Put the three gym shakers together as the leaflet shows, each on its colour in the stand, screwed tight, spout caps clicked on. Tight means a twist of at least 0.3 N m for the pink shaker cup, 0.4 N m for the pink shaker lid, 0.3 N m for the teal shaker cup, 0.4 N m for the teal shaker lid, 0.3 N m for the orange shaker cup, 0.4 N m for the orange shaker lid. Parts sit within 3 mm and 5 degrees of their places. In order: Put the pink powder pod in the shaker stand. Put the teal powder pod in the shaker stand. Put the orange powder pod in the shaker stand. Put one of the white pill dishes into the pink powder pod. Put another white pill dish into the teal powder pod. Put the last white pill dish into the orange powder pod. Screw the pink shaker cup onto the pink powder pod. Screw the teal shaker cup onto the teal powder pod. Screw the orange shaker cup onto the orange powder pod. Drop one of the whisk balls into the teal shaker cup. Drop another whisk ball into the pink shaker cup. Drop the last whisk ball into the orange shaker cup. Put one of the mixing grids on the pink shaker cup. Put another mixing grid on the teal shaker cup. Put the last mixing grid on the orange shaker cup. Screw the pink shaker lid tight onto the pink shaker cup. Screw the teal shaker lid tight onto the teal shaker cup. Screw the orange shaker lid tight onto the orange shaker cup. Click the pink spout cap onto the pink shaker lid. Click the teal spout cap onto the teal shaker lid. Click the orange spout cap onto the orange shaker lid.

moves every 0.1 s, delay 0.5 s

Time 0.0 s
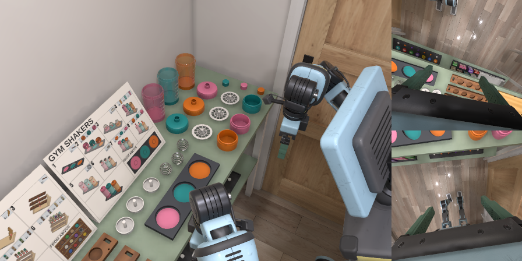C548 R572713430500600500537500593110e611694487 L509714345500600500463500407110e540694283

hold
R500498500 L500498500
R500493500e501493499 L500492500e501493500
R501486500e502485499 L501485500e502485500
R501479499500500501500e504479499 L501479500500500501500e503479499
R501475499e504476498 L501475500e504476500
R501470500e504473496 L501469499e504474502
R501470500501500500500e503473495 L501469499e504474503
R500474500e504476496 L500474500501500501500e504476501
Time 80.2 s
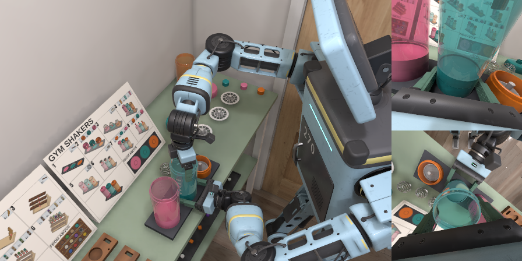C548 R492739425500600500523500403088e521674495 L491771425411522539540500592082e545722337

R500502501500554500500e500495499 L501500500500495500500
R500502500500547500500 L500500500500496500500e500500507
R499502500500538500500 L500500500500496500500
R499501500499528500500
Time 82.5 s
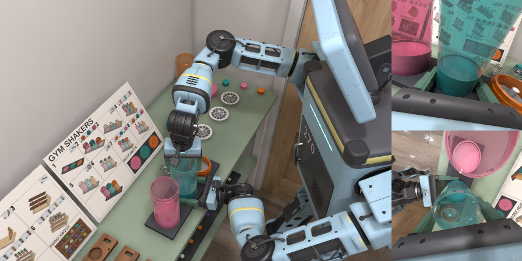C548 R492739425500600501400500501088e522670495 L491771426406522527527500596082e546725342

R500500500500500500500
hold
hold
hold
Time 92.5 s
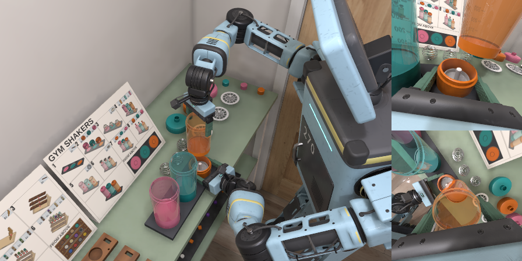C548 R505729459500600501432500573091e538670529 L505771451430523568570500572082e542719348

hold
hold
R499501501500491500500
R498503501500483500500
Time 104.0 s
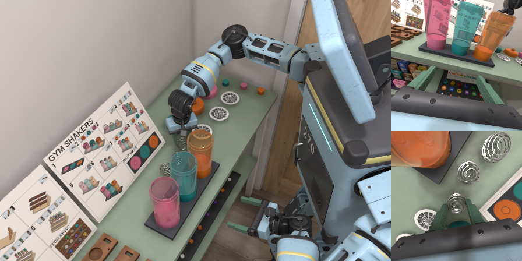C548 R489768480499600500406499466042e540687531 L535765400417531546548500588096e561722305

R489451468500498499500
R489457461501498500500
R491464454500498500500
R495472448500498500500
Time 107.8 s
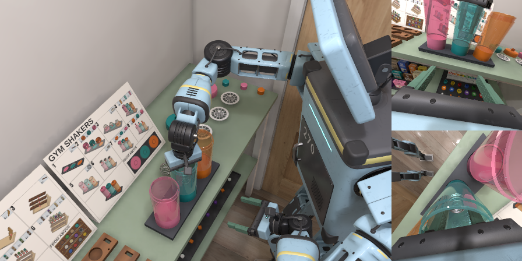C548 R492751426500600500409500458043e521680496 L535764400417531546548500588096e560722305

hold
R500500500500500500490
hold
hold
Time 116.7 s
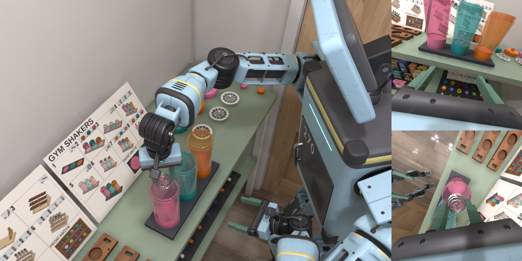C548 R478719400500600500402500483040e521666464 L535765400417531546548500588096e561722305

R500514500
R500519501
R500525500
R500529500
R501531500
R501531500
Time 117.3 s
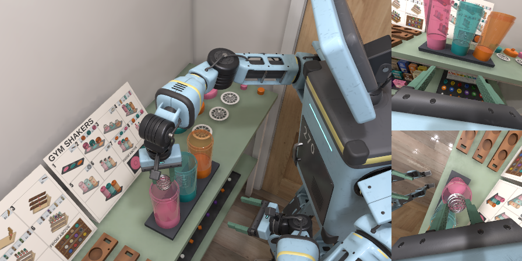C548 R478720400500600500402500483040e521667464 L535765400417531546548500588096e561722305

R500530500
R499530500
R499529500
R500525500
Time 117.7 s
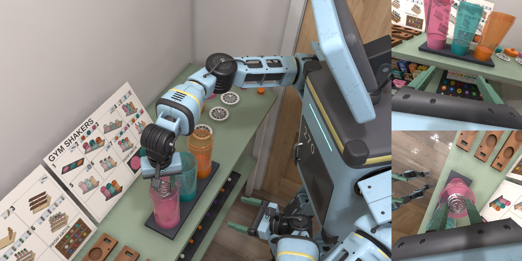C548 R478731400500600500402500483040e520672465 L535765400417531546548500588096e561722305

R501515500
hold
hold
hold
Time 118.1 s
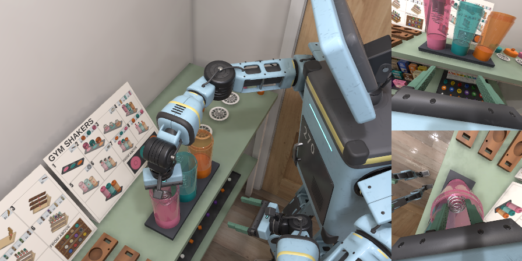C548 R478744400500600500402500483040e520679464 L535765400417531546548500588096e561722305

hold
R500500500500500500514
R500500500500500500503
hold
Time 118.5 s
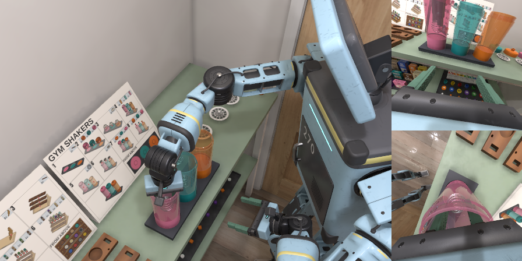C548 R478751400500600500402500483040e520683464 L535765400417531546548500588096e561722305

hold
hold
hold
R500500500500500500492
hold
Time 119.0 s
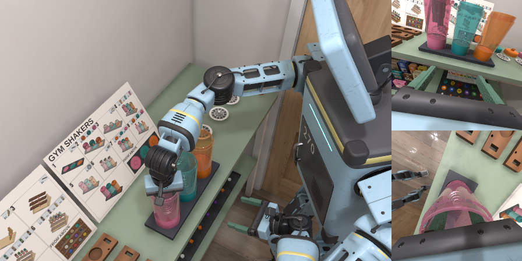C548 R478751400500600500402500483043e520683464 L535765400417531546548500588096e561722305

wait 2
R500493500
R500482500
R500466500
R500453500
R500445500
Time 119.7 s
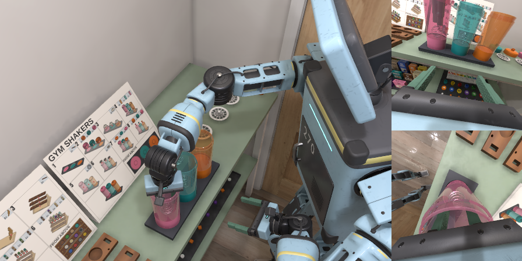C548 R478751400500600500402500483035e520683464 L535765400417531546548500588096e561722305

R500446500
R498455503501499500500
R494470507500497500500
R487488517500494500500
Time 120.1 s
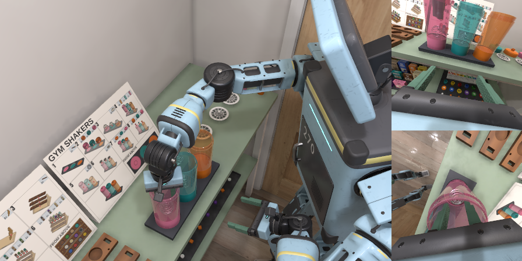C548 R478743400500600500402500483035e520679465 L535765400417531546548500588096e561722305

R478505530500490500500
R475519540499486499500
R475529546499483499500
R481533549499481500500
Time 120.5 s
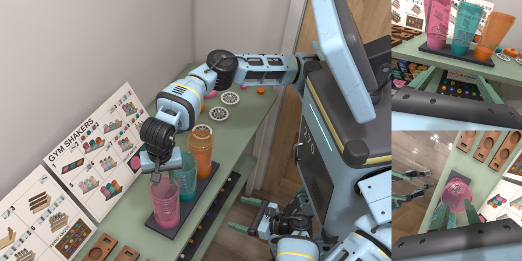C548 R478721401500600500402500482035e521667465 L535765400417531546548500588096e561722305

R490536551499480500500
R499537551499480500500
R508538550499480500500
R517537548500480499500e511512549
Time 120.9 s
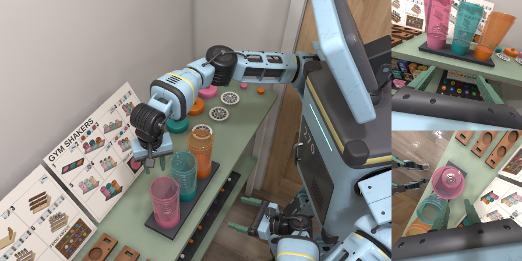C548 R470722412500600499405500468035e520669471 L535765400417531546548500588096e561722305

R525535546500481499500
R532533542499482499500
R536532537499484499500
R532529529500487499500
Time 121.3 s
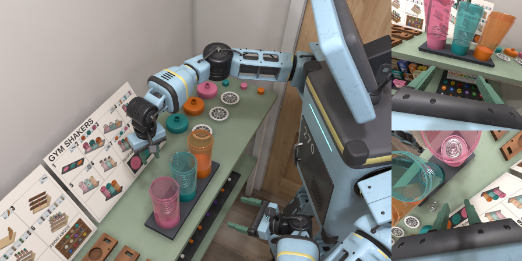C548 R465739436501600498421500439035e521679493 L535765400417531546548500588096e561722305

R521523518500492499500
R511515509500496500500
hold
R501501501
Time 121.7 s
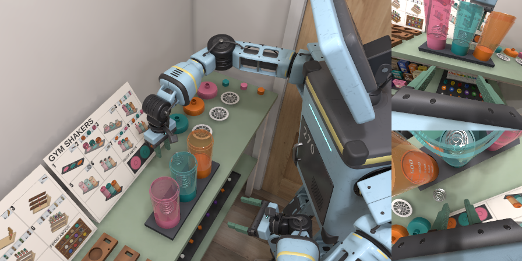C548 R475752453503600498438500421035e525682509 L535765400417531546548500588096e561722305

hold
hold
hold
R500500500500500500520
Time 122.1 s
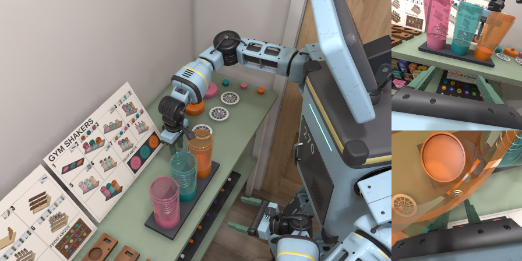C548 R485762462503600498450500414035e531686520 L535765400417531546548500588096e561722305

hold
hold
hold
R499501499
R498502498
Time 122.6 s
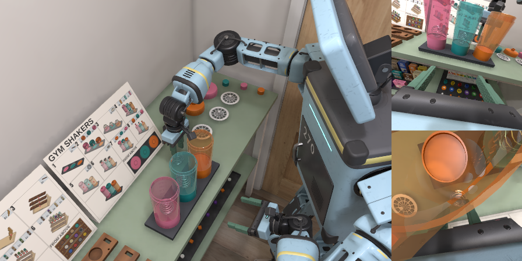C548 R485763463503600498450500414035e531686520 L535765400417531546548500588096e561722305

R498506498
R499511500
R500515501
R500517500
R500514499
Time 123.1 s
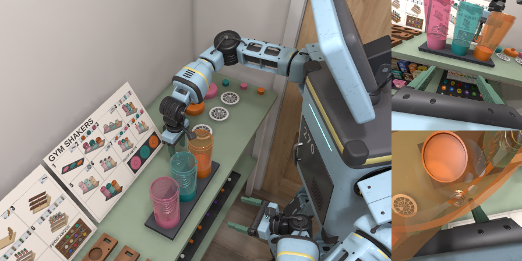C548 R485763463503600498450500414055e531686520 L535765400417531546548500588096e561722305

R500507500
hold
hold
hold
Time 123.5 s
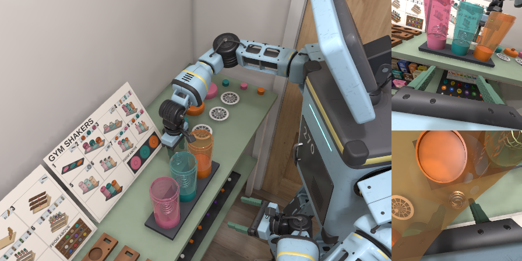C548 R484767463503600498450500414055e531688519 L535765400417531546548500588096e561722305

R500500500500500500497
R500500500500500500496
R500500500500500500509
R500500500500500500497
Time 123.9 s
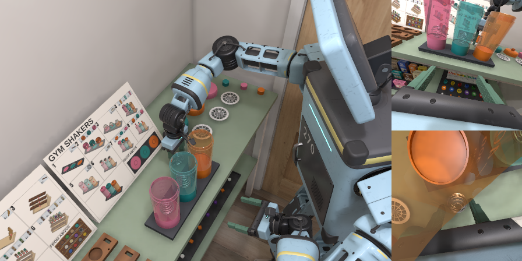C548 R484770462503600498450500414055e531690518 L535765400417531546548500588096e561722305

R500500500500500500497
R500500500500500500497
hold
hold
R500500500500500500497
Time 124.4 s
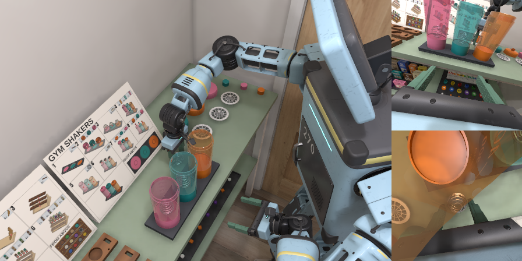C548 R484770462503600498450500414054e531690518 L535765400417531546548500588096e561722305

hold
R500500500500500500497
hold
hold
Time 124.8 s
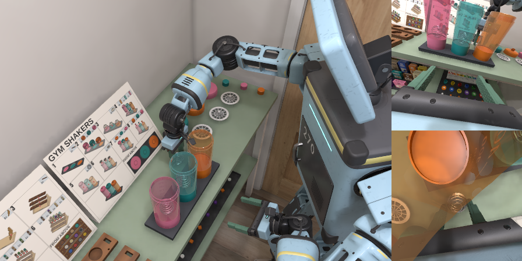C548 R484770462503600498450500414046e531690518 L535765400417531546548500588096e561722305

R500500500500500500496
R500494500500500500509
R500483500
R499468499
R500455499
R500445500e502472505
R501441500
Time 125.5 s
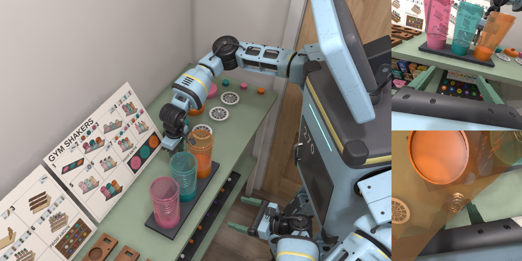C548 R484770462503600498450500414042e531690518 L535765400417531546548500588096e561722305

R502439498
R504439498
R507441497
R511444494
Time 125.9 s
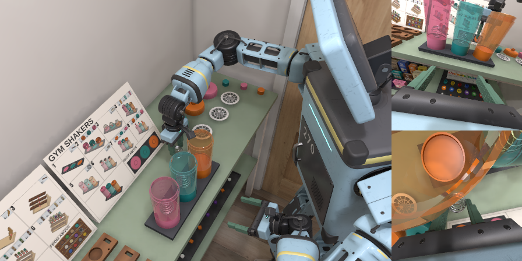C548 R484758462503600498450500414042e531685520 L535765400417531546548500588096e561722305

R517456491501500500500
R522471488501500501500e503483500
R527490485501500501500e503489501
R533506482501500501500
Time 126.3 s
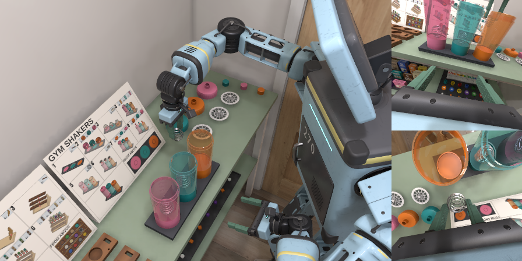C548 R485732462503600498450500414042e533673522 L535765400417531546548500588096e561722305

R532513483501500501500
R524516487
R513513493500500500500
R505507497
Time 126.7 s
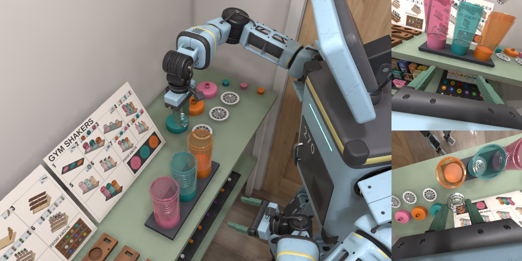C548 R492713458502600499450500414042e534664522 L535765400417531546548500588096e561722305

hold
hold
hold
hold
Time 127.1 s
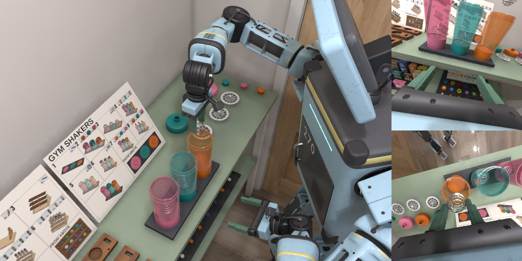C548 R504717452500600500450500414042e534664522 L535765400417531546548500588096e561722305

R500503500
R500507500
R500514500
R499520500
R499525500
R500529500
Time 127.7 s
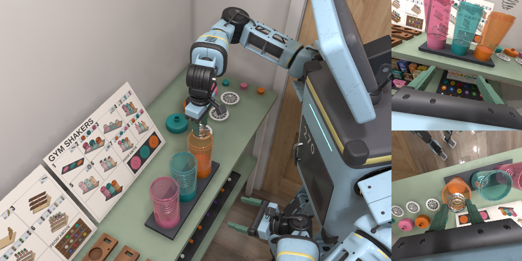C548 R506719451500600500450500414042e534665522 L535765400417531546548500588096e561722305

R501531501
R500531501
R500531500e498511499
R500531500
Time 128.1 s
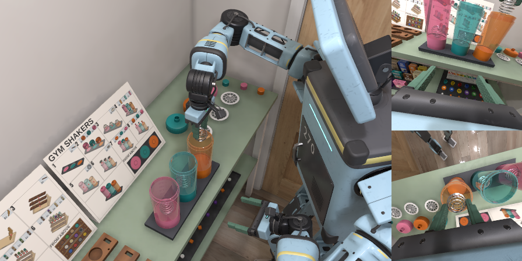C548 R506724451500600500450500414042e534667522 L535765400417531546548500588096e561722305

R500530500
R500525500
R500515500
hold
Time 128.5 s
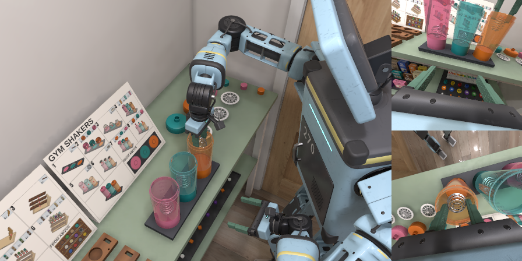C548 R506739451500600500450500414042e533675522 L535765400417531546548500588096e561722305

hold
hold
hold
R500500500500500500514
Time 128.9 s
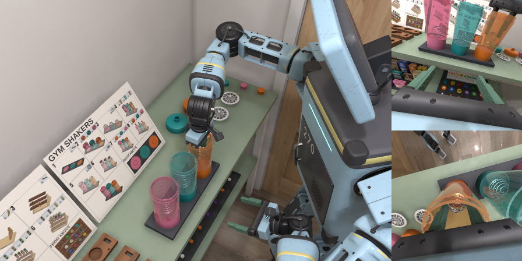C548 R506750451500600500450500414042e532679521 L535765400417531546548500588096e561722305

R500500500500500500503
hold
hold
hold
hold
